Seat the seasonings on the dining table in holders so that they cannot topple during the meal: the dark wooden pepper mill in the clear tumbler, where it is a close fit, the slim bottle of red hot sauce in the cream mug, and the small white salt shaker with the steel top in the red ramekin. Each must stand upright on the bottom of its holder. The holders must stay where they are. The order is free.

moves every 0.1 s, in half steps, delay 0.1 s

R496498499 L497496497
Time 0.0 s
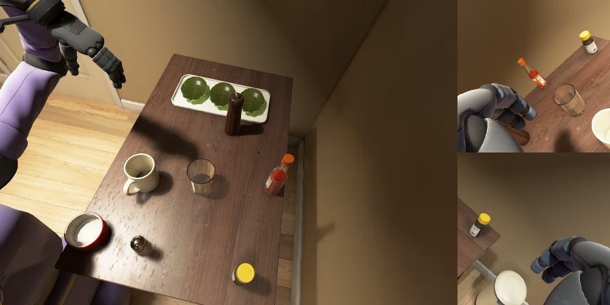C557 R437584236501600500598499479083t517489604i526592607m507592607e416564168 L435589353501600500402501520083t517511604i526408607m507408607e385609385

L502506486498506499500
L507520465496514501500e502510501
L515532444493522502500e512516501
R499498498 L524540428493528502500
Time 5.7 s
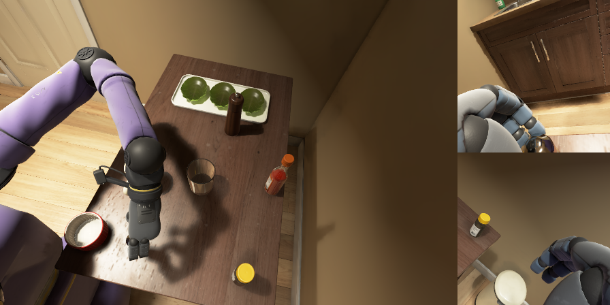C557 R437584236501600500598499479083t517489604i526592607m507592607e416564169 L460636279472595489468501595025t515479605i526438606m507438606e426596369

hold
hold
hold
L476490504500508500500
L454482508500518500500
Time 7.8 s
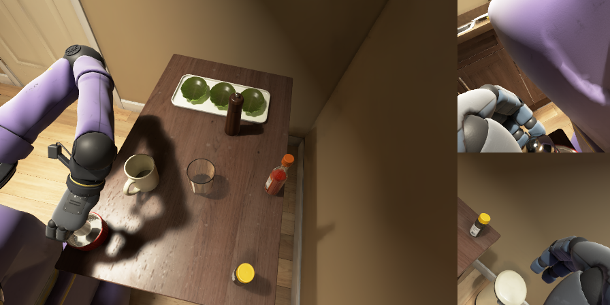C557 R437584236501600500598499479083t517489604i526592607m507592607e416564168 L423638289469595504519502598024t516478605i526438606m507438606e416602376

L498528499
L498514499
hold
hold
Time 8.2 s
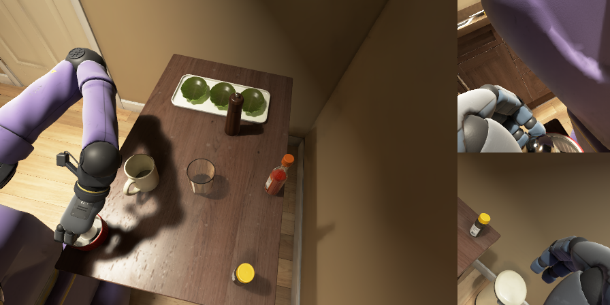C557 R437584236501600500598499479083t517489604i526592607m507592607e416564169 L423645289469595504519502598024t516478605i526438606m507438606e416603376

Lt506472489i500520492m500511497
Lt502490498i500507498m500504499
Lt500501500i500499500m500499500
Lt500503500i500497500m500497500
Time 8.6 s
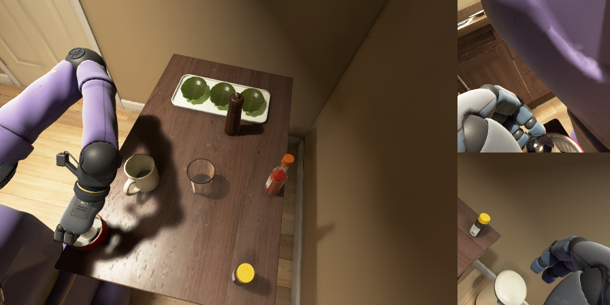C557 R437584236501600500598499479083t517489604i526592607m507592607e416564169 L423645289470595504519501598026t516479605i526438606m507438606e416603376

Lt500504500i500495500m500495500
Lt501511500i500490500m500490500
Lt501509500m500493500
Lt501506500i500496500m500498500
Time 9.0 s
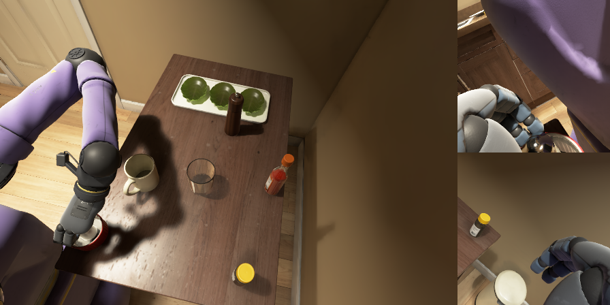C557 R437584236501600500598499479083t517489604i526592607m507592607e416564168 L423645289470595504519501598040t516486606i526431607m507431607e416603377

Lt500501500i500502500
hold
Lt500499500
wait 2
L498470499t500512500i500488500m500488500e505498497
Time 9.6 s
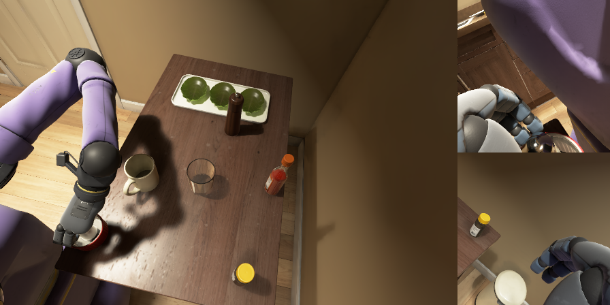C557 R437584236501600500598499479083t517489604i526592607m507592607e416564169 L423645289470595504519501598043t517489606i526431607m507431607e416603377

L501442502501498498500t500522499i500477500m500479500
L520430520501490496500m500480500
R496496499 L540434542499480496500m500487499
L557452557499470496500
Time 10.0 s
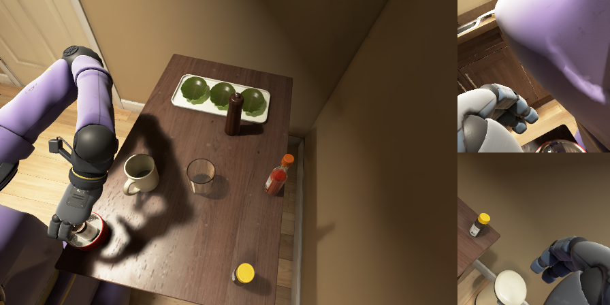C557 R437584236501600500598499479083t517489604i526592607m507592607e416564169 L426633292471596503514501599082t517508605i526411607m507411607e414603377

L567470566500466494500
L570478573502464492500
L569480574502464492500e470514511
L569480574502464492500
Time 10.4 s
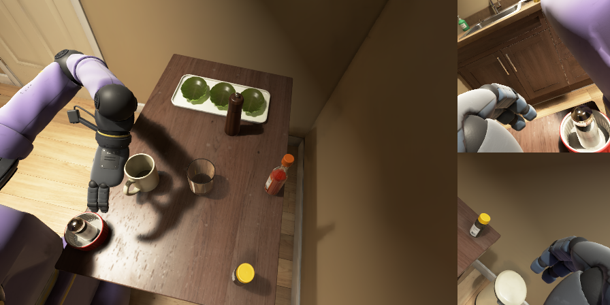C557 R437584236501600500598499479083t517489604i526592607m507592607e416564169 L441627307476597495487501599083t517511604i526408606m507408606e404609381

L570480573504464493500
L572480571504464493500
L574476570504464493500
L574476570504464493500
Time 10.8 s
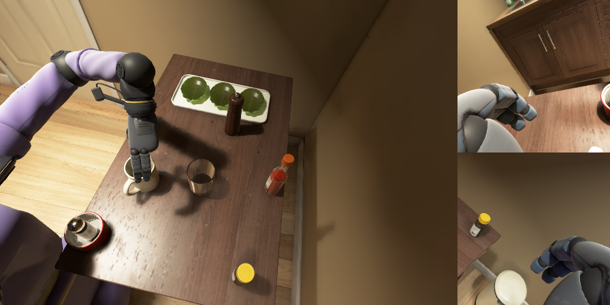C557 R438584236501600500598499479083t517489604i526592607m507592607e416564168 L458623324483598491460501592083t517511604i526408606m507408606e401611383

L573480569506464493500
L570480571506464493500
L570478571506464491500
L570476571506464491500
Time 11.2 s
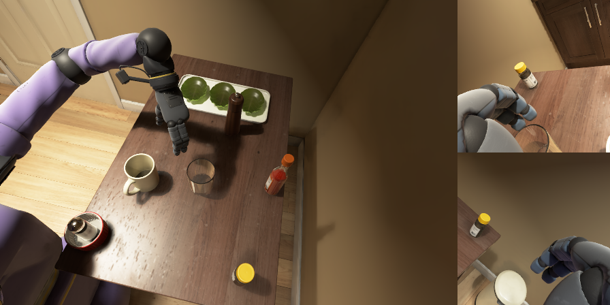C557 R437584236501600500598499479083t517489604i526592607m507592607e416563168 L475618340490599490437501577083t517511604i526408606m507408606e403608382

L571478573506464493500e530476487
L573480574505464495500
L574482572508464494500e542474484
L572478571508464494500
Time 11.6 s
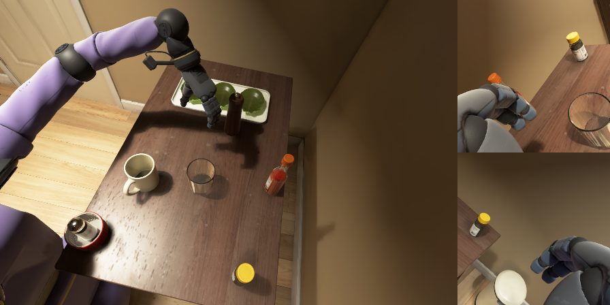C557 R438584236501600500598499479083t517489604i526592607m507592607e416564168 L492615357496600492418501557083t517511604i526408606m507408606e408603380

L574480572507462496500
L574482570509464496500
L570488564509466496500
L559490551507472496500
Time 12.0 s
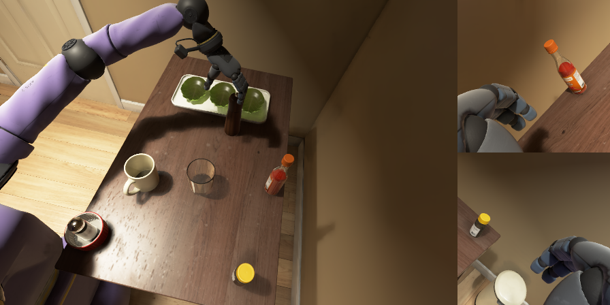C557 R437584236501600500598499479083t517489604i526592607m507592607e416564168 L508612373500600497405501532083t517511604i526408606m507408606e418596374

L544492537505480497500
L522492518504490499500
L505494503502496499500
hold
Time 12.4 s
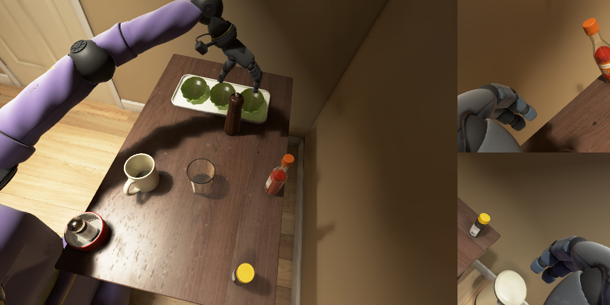C557 R438584236501600500598499479083t517489604i526592607m507592607e416564168 L516610381501600500402501520083t517511604i526408606m507408606e428590366

hold
hold
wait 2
L495498495
hold
